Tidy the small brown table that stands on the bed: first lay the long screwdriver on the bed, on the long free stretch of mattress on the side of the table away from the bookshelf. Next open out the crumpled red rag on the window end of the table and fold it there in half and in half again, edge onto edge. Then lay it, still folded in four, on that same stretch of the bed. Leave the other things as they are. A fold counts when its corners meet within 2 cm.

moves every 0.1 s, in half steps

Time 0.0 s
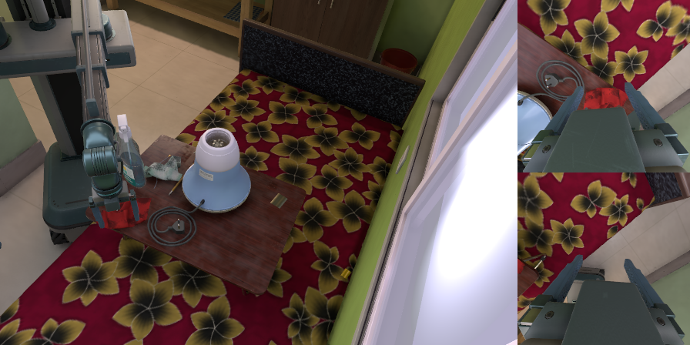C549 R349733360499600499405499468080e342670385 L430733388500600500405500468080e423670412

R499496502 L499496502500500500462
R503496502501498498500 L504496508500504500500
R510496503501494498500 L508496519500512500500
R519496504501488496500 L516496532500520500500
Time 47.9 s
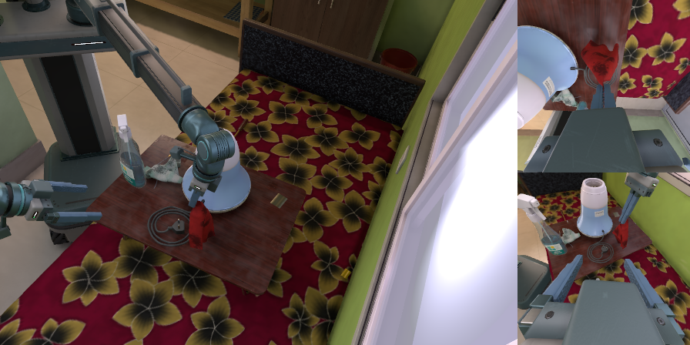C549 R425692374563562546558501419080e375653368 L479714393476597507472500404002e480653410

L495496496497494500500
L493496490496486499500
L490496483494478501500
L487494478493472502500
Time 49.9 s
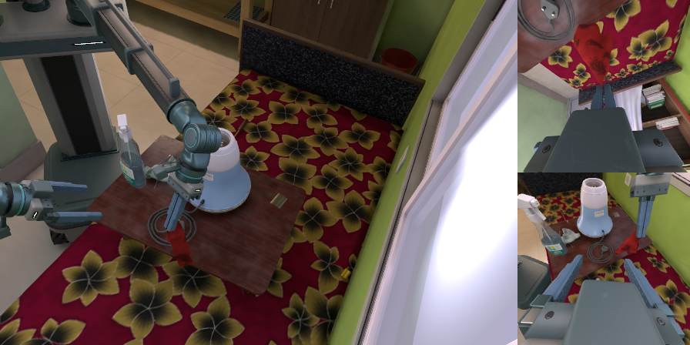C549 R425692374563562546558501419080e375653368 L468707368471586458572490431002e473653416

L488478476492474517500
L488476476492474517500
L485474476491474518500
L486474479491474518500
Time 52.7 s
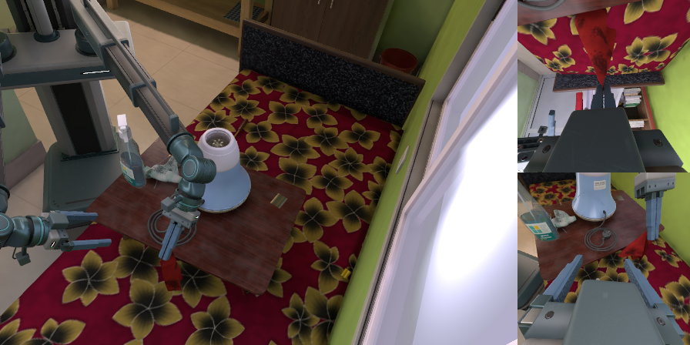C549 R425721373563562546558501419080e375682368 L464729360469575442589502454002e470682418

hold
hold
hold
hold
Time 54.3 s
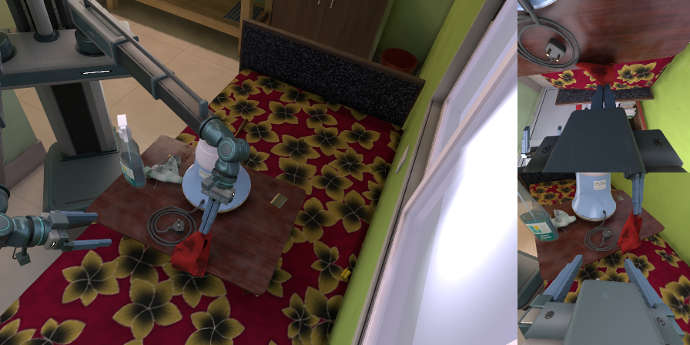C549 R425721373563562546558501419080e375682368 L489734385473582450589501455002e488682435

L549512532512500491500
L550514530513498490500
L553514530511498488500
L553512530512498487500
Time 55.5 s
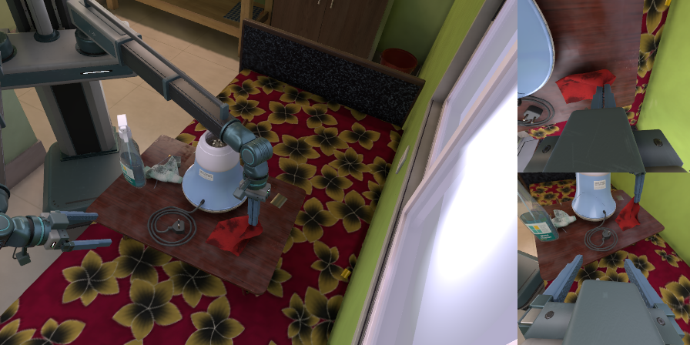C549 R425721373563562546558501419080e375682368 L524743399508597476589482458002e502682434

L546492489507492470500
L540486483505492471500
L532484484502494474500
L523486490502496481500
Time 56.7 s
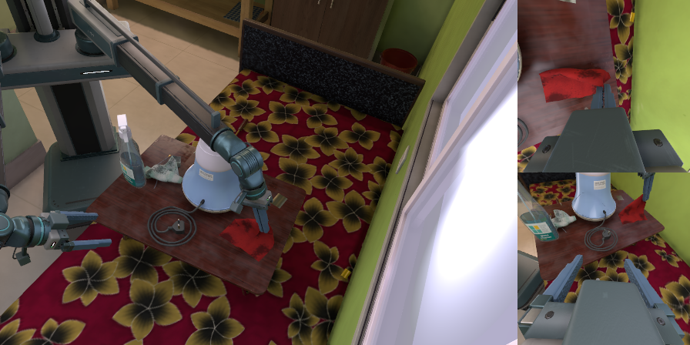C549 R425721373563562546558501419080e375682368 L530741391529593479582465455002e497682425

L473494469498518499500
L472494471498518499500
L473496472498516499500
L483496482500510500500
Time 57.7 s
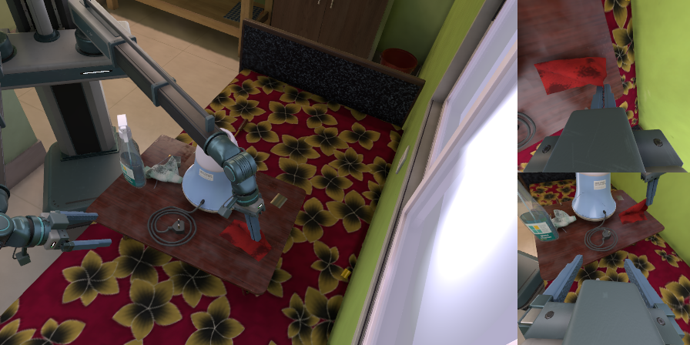C549 R425721373563562546558501419080e375682368 L525741385526593475576464445002e493682420

L512496514491492508500
L519496522486488515500
L522494527484484521500
L524492531483480522500
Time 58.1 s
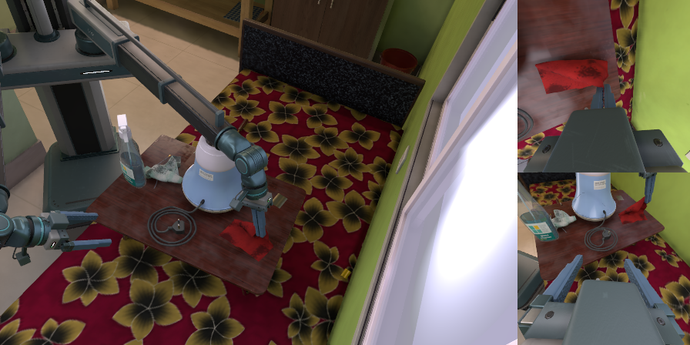C549 R425721373563562546558501419080e375682368 L529741389518593469584469456002e501682428

L525490529483480522500
L525488529483482522500
L527488531485482524500
L525486529486480525500
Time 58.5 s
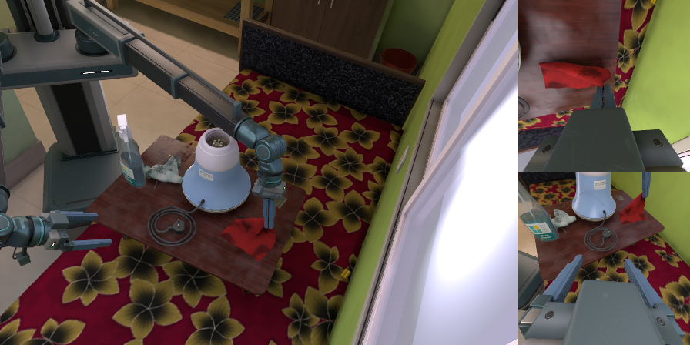C549 R425721373563562546558501419080e375682368 L535739396508591460594480472002e512682438

L524484528485480526500
L525482529486482525500
L524482528486484525500
L517482523489486522500
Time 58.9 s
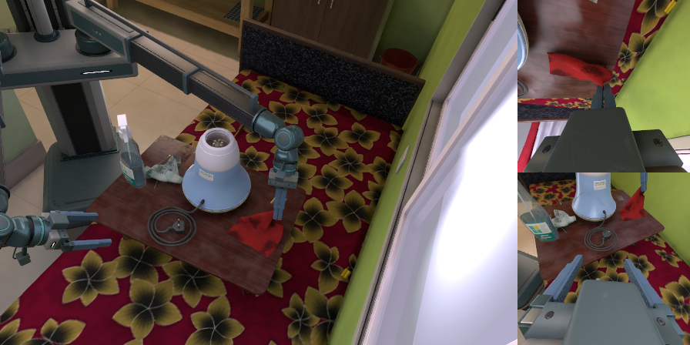C549 R425721373563562546558501419080e375682368 L541737402497587451599496486002e523682448

L512486517494490515500
L506490509497496508500
hold
hold
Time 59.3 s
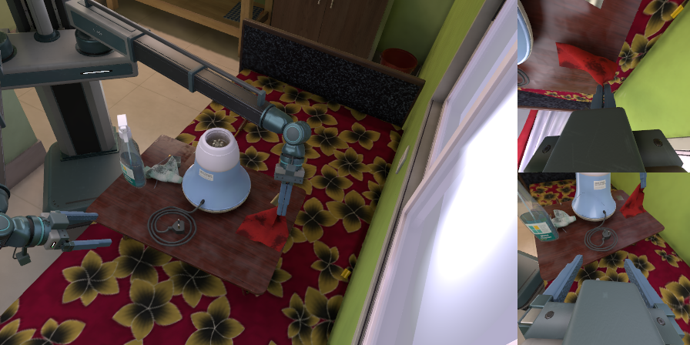C549 R425721373563562546558501419080e375682368 L543736404493585448600503491002e527682452

hold
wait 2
R498502503e500508500 L497500500e500508500
R498516503e500522500 L497514500e500522500
R497532500e500536500 L497532500e500536497
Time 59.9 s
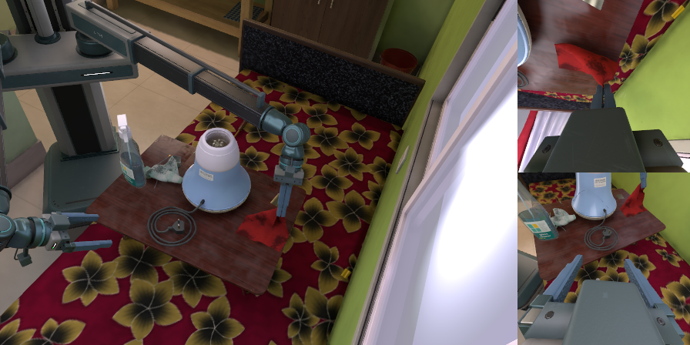C549 R425724374563563546558501419080e375684368 L543738404493585448600503491002e527684452

R498546499e503544500 L499546502e499544494
R497552500e503544502 L499552502e500544493
R499548502e503544502 L499548502e500544493
R499544502e500544500 L497544500e500544497
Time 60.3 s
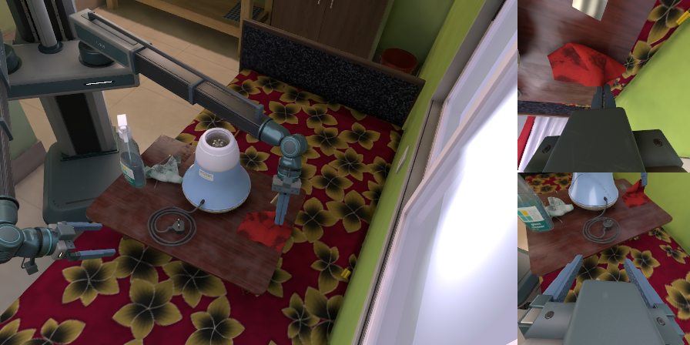C549 R425735374562564545558501419080e375694368 L543749404493586449600503491002e527694451

R499534502e497544498 L497536500e500544503
R497518500e495530496 L499520502e501530506
hold
hold
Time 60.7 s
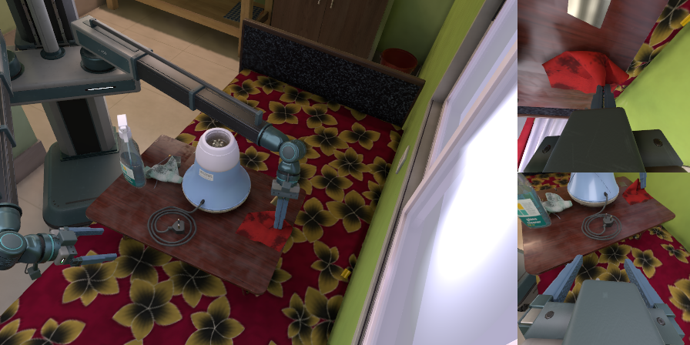C549 R425739373563562546558501419080e375700368 L543754404493585448600503491002e527700452

R498494503
hold
hold
L505500506503492500500
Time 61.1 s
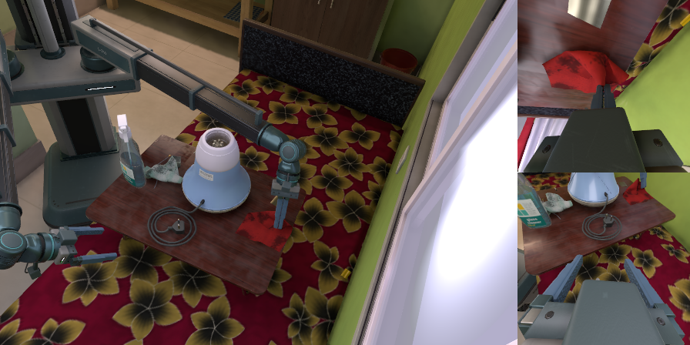C549 R425739374563562546558501419080e375700368 L543754404493585448600503491002e527700452

L517506518508484499500
L523510525514478498500
L528510526514474498500
L520506520510482497500
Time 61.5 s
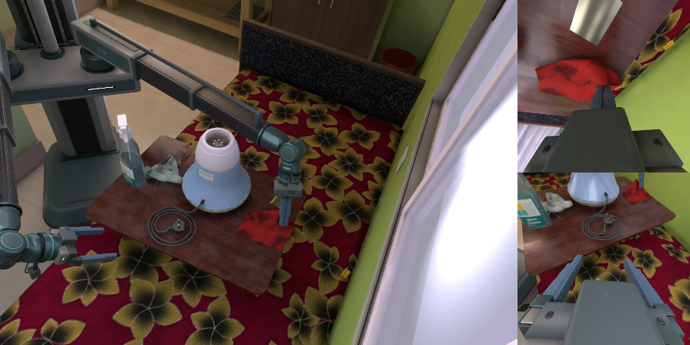C549 R425739374563562546558501419080e375700368 L548756409502590456600502508002e527700452

L507500510504492498500
L500496503
hold
L499496502500500500518
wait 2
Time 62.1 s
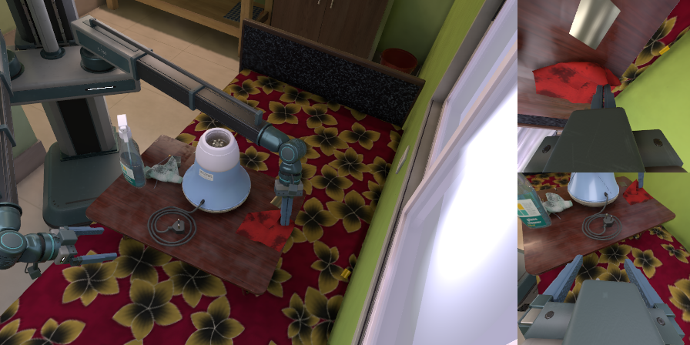C549 R425739374563562546558501419080e375700368 L549757409503590457600502510002e527700452

L497494500
hold
hold
hold
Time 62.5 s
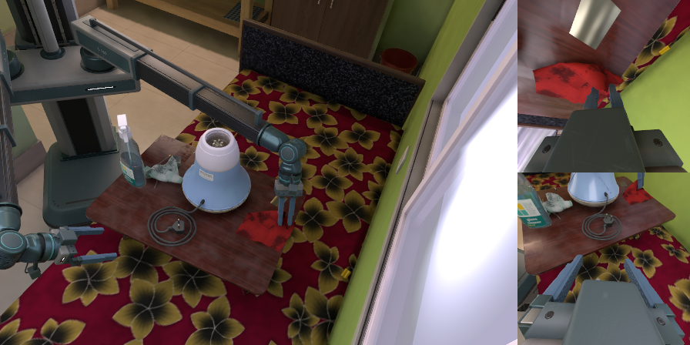C549 R425739374563562546558501419080e375700368 L549757409503590457600502510020e527700452

hold
hold
hold
R497490500 L499490502
R497476500e498482499 L499476502e501482498
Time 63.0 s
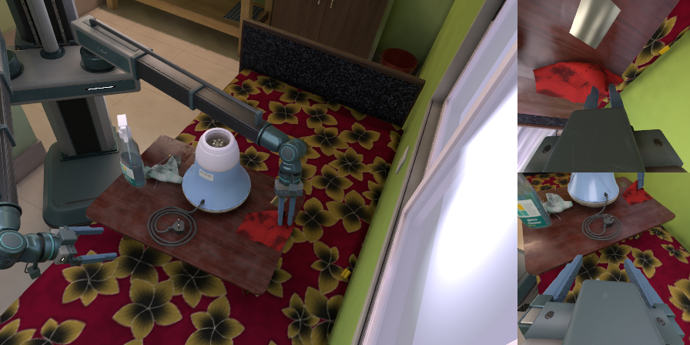C549 R425739374563562546558501419080e375699368 L549756409503590457600502510020e527699452

R497458500e498466499 L499458502e500466500
R499446502e498456499 L497444500e499456502
R499442502e497454498 L497440500e499454504
R499446502e498456499 L499446502e500456500
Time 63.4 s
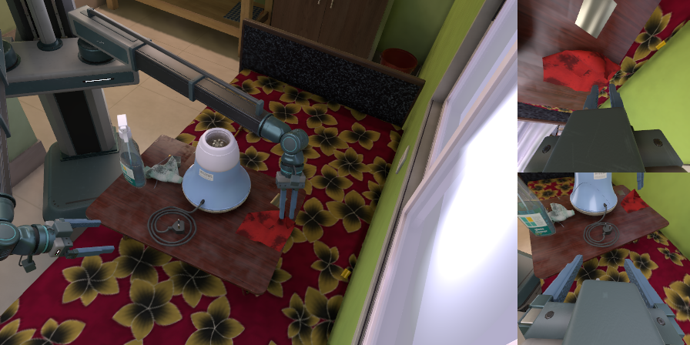C549 R425729374564562546558501419080e374691368 L549746409503590456600502510020e527691452

R497458500e500460500 L499456502e501460496
R497476500e502478501 L497474500e499478494
hold
hold
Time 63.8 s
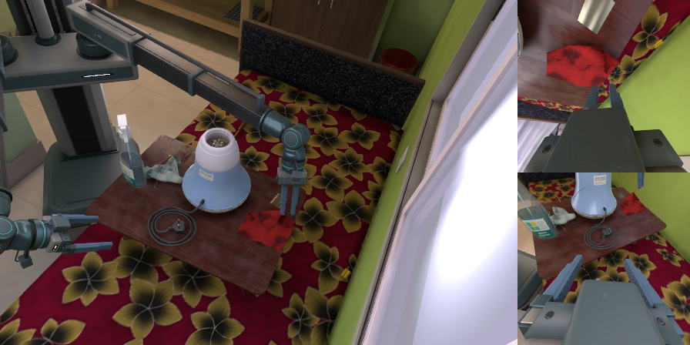C549 R425725373563562546558501419080e375685368 L549742409503590457600502510020e527685452

R499496502 L497498498502504494487
L494498495506510489500
L492502491509518484500
L490502490512522481500
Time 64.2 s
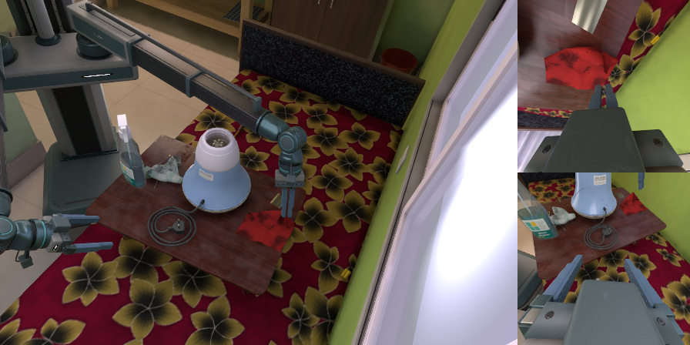C549 R425725374563562546558501419080e375685368 L548744408507592461600492500003e525685449

L488502489513524480500
L488502489514526481500
L490502487514526481500
L488500486516524479500
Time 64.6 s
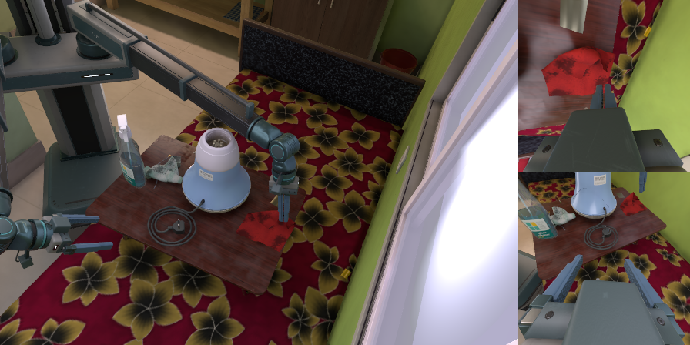C549 R425725374563562546558501419080e375685368 L546745405514594470596479479003e519685442

L488498489514524481500
L487498490516526482500
L487498490518526483500
L486496489518526483500
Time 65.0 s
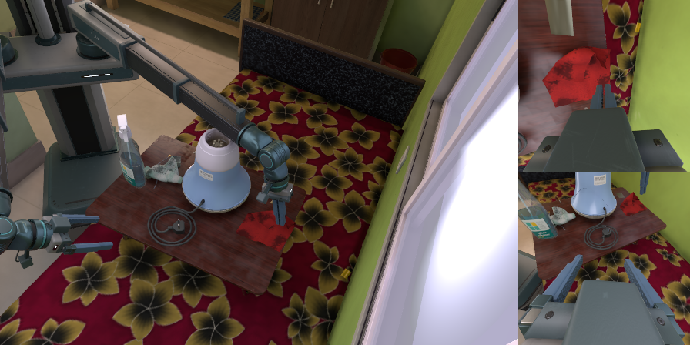C549 R425725374563562546558501419080e375685368 L544746402521595478586471458003e513685435

L484494491518524483500
L485494494516524485500
L486492492518526486500
L486492492519526484500
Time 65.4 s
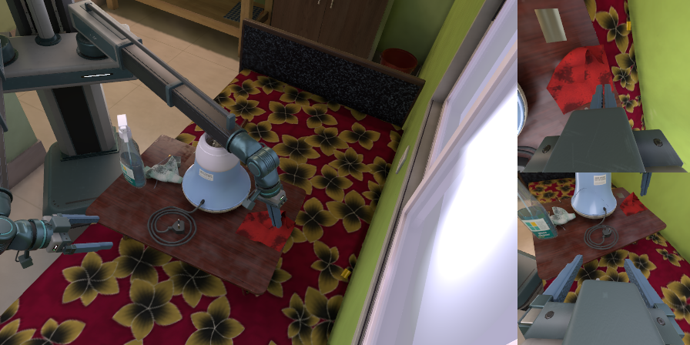C549 R425725374563562546558501419080e375685368 L541745400529595487573469439003e507685428

L486492492520524487500
L483490492520524487500
L483488492521526486500
L483488492522526487500
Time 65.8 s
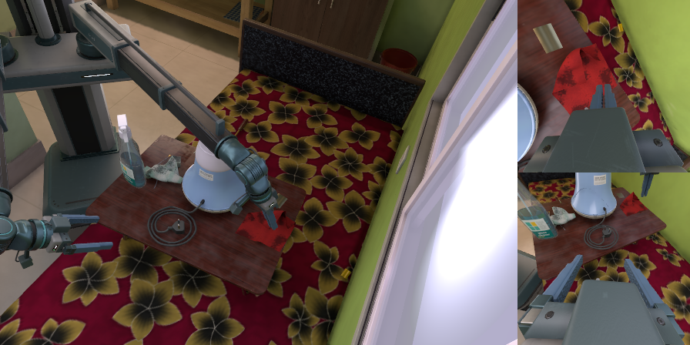C549 R425725374563562546558501419080e375685368 L538744398536593495556474422003e500685422

L482488494521524488500
L484486495521524488500
L482484497523524490500
L482484497523522490500
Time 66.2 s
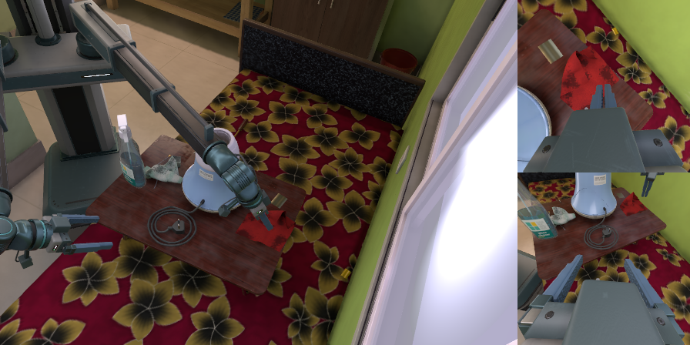C549 R425725374563562546558501419080e375685368 L534742397543590504539485409003e493685416

L484482495523522490500
L482482494524522491500
L485484496520518493500
L491486498514512495500
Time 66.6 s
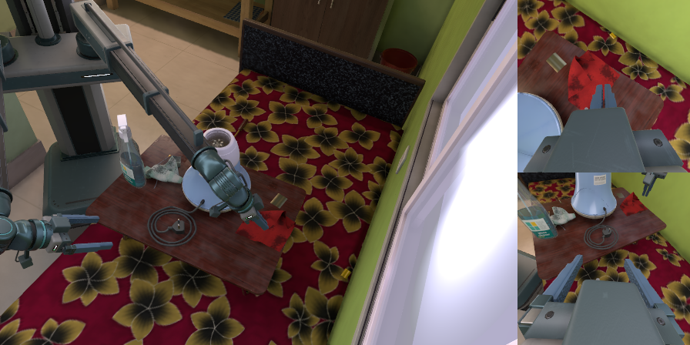C549 R425725374563562546558501419080e375685368 L531740396549586511525498403003e487685410

L494490501508506496500
hold
L499494502500500500500
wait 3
R499500502 L499500502
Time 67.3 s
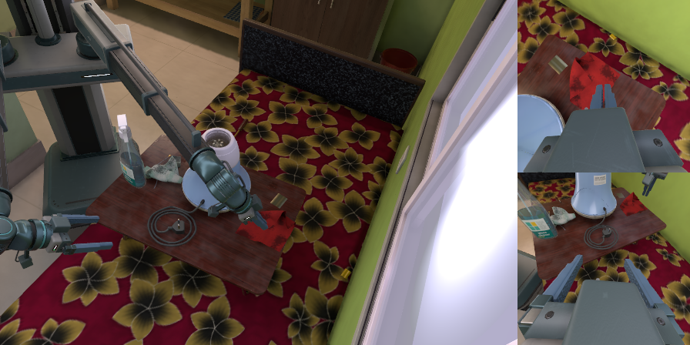C549 R425725374563562546558501419080e375685368 L531740396550586512523500403003e485685409

R499512502e498518499 L499512502e501518498
R499530502e500532500 L497530500e501532498
R499542502e500542500 L497542500e501542498
R499546502e502546501 L499546502e503546500
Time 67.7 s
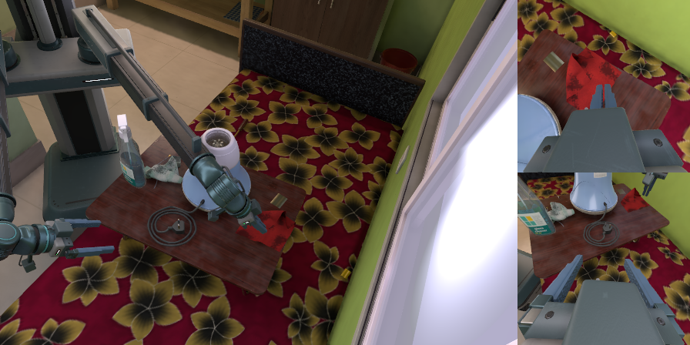C549 R425732374563563546558501419080e375692368 L531746396550586512523500403003e486692409

R497540500e498544499 L499540502e501544498
R497528500e497536498 L499528502e498536499
hold
hold
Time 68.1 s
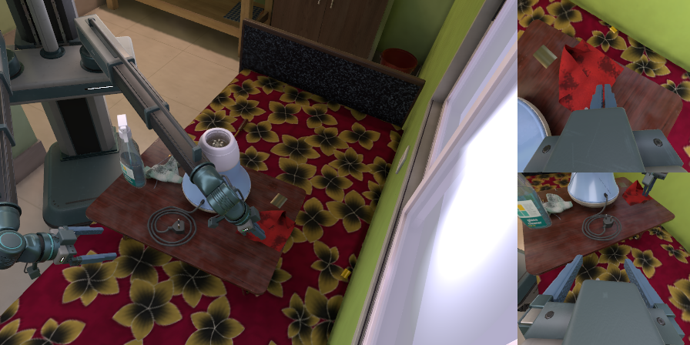C549 R425739373563562546558501419080e374699368 L531753396550586512523500403003e486699409

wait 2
R499496502
hold
L501492508501496496500
L505488514500492493500
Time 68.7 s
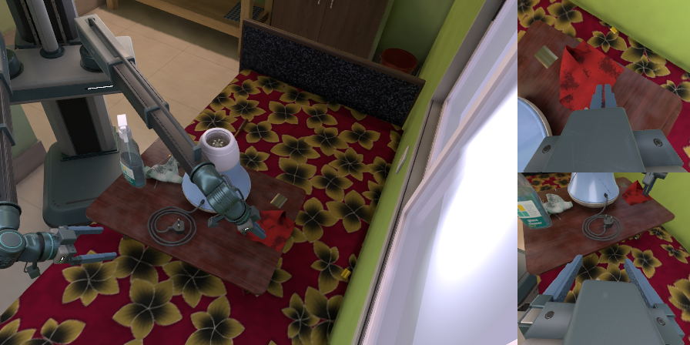C549 R425738374563562546558501419080e375699368 L531753396551585513524500403003e485699409

L503490510501492496500
hold
hold
L499494502
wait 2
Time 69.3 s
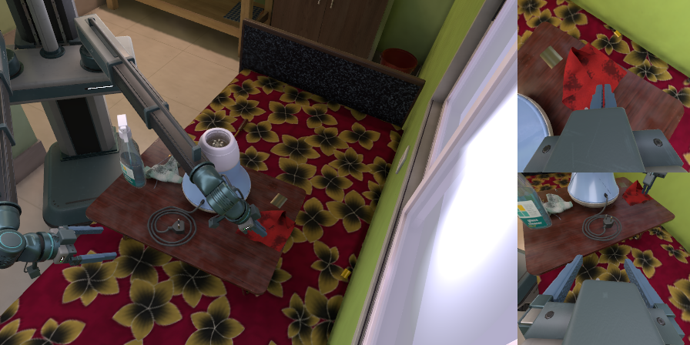C549 R425738374563562546558501419080e375699368 L532752397552584515528500404003e485699409

R499500502 L499498502
R499512502e498518499 L499510502e498518499
R499524502e498530499 L499524502e498530499
R499526502e498532499 L499526502e498532499
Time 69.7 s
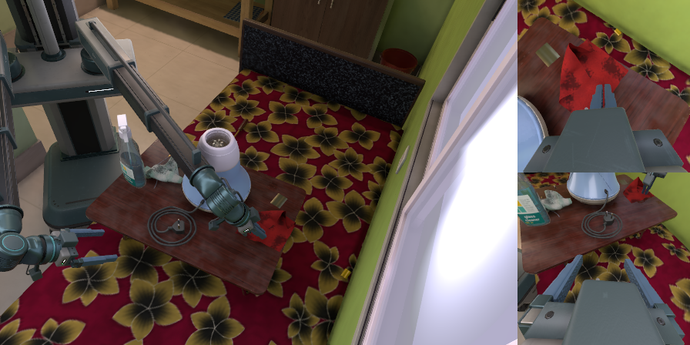C549 R425743374563562546558501419080e375702368 L532756397552584515528500404003e485702409

R497516500e498522499 L499516502e500522500
hold
hold
hold
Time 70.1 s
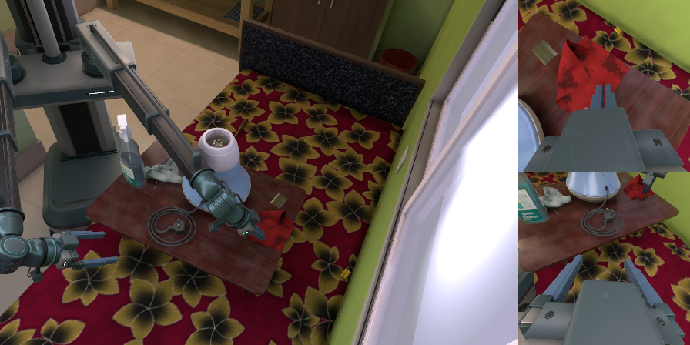C549 R425744374563562546558501419080e374705368 L532758398552584515528500404003e485705409

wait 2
R499498502 L497496500
R499500502 L497500500
R499500502
hold
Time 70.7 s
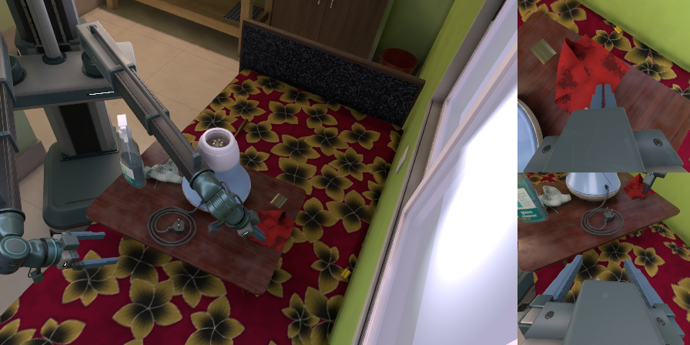C549 R425745374563563546558501419080e374705368 L532759397552584515528500404003e485705409

hold
hold
R500496500 L500496500
hold
R499496502
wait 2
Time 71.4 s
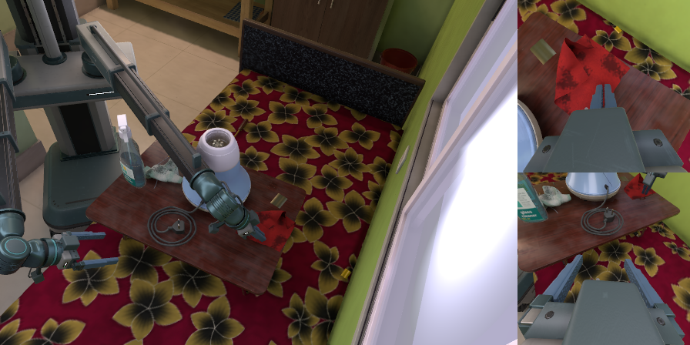C549 R425745374563562546558501419080e375706368 L532759397552584515528500404003e485706409

hold
hold
L499496502
R499496502
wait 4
R497498500 L499496502
hold
hold
hold
L499498502
hold
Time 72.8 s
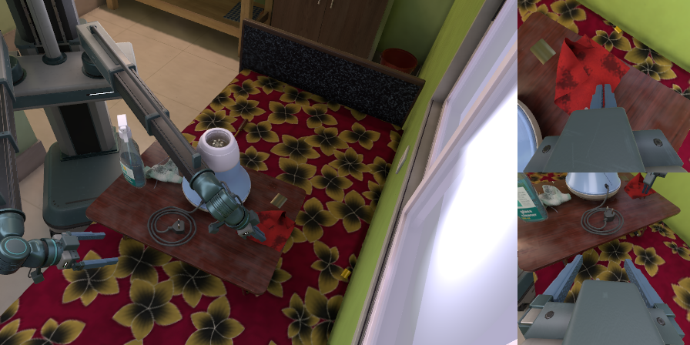C549 R425746374563563546558500419080e375706368 L532759397552584515528500404003e485706409

R500498500
L499498502500500500500
hold
hold
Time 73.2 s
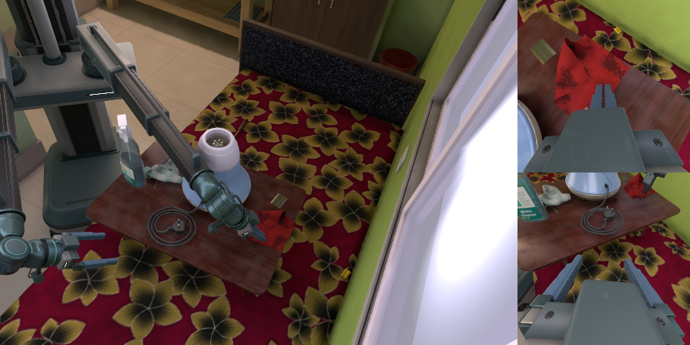C549 R425746373563563546558500419080e375706368 L532759397552584515527500404003e485706409

L496500499499508502500
R499496502 L488500496499516502500
L482500491500524503500
L475502486500530503500
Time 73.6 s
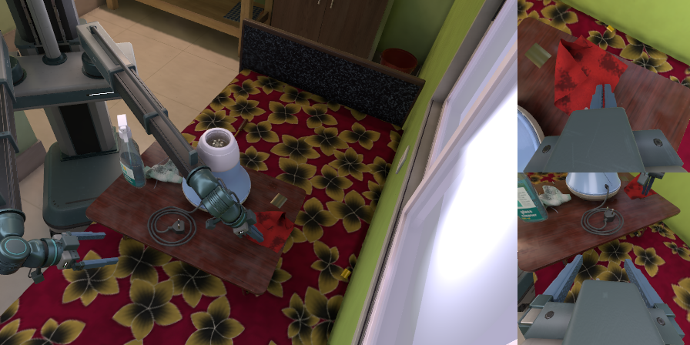C549 R425746374563562546558500419080e375706368 L530759396554584508514500401003e483706412

L474502485499532504500
L472502484499532502500
L472502481499532502500
L472500481499530502500
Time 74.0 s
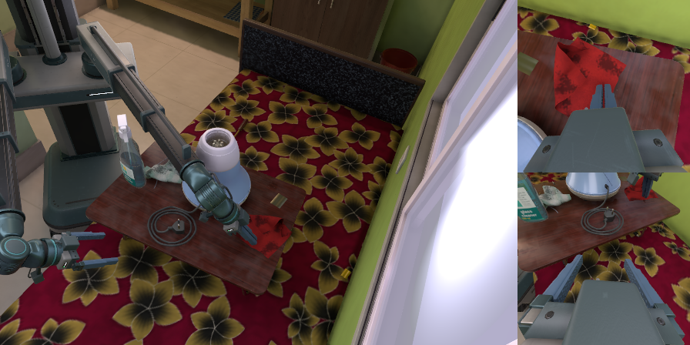C549 R425746374563562546558500419080e375706368 L525759393554584495491500400003e478706416

L472500481499530502500
L470500483500528503500
L475500486500522503500
L481500488499516502500
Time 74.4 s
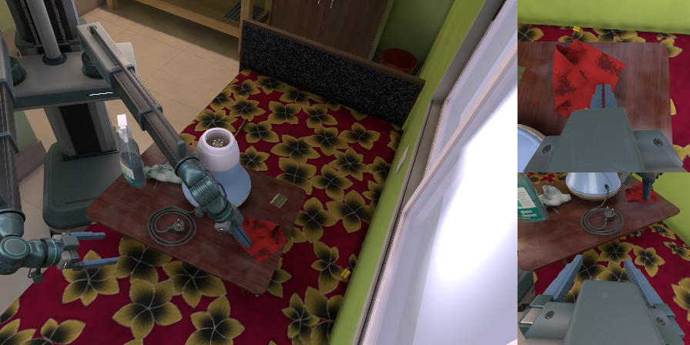C549 R425746374563562546558500419080e375706368 L520759390553584486473501404003e474706420

L489500492499510502500
hold
L495500496
hold
L495500496
L488500493500506503500
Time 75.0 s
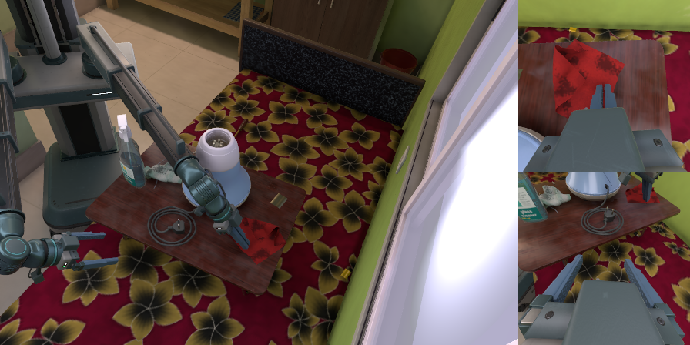C549 R425746374563562546558500419080e375706368 L519759389552584484470501405003e473706420

L480502487499514504500
L468502479499524504500
L459502474499530504500
L456502472500532503500
